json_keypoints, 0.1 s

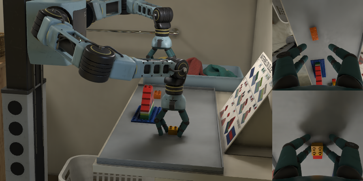R 493 -203 27, 0 -2 -100, -100 1 0, 46, tips 19 -25 131, 19 37 131, -19 19 131, -19 -22 131. L 411 249 156, 0 0 -100, 99 -17 0, 55, tips 19 35 131, 19 -36 131, -19 -35 131, -19 36 131. Base. Camera 552 -1675 559, -12 96 -26, 99 13 3
{"right": {"points": [492.7, -201.5, 147.1, 526.4, -203.6, 27.2, 460.0, -203.1, 26.9], "thumb": [18.5, -25.5, 131.5], "index": [18.6, 37.2, 131.1], "middle": [-18.6, 19.0, 130.7], "ring": [-18.6, -21.8, 131.0]}, "left": {"points": [410.6, 249.4, 275.8, 447.7, 242.9, 155.9, 374.1, 255.3, 155.7], "thumb": [18.5, 35.2, 130.5], "index": [18.6, -35.7, 130.5], "middle": [-18.6, -35.3, 131.0], "ring": [-18.6, 35.7, 131.2]}, "base": [0.0, 0.0, 0.000]}

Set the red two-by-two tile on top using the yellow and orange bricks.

{"right": {"points": [492.6, -176.5, 147.5, 526.2, -178.3, 27.7, 460.2, -177.9, 27.4], "thumb": [18.5, -25.3, 131.4], "index": [18.6, 36.5, 131.1], "middle": [-18.6, -21.6, 104.2], "ring": [-18.6, 20.3, 105.3]}, "left": {"points": [410.6, 249.2, 275.9, 448.0, 242.6, 156.0, 373.8, 255.1, 155.7], "thumb": [18.5, 35.4, 130.5], "index": [18.6, -35.5, 130.6], "middle": [-18.6, -35.4, 130.5], "ring": [-18.6, 35.4, 131.2]}, "base": [-0.1, 0.0, 0.000]}
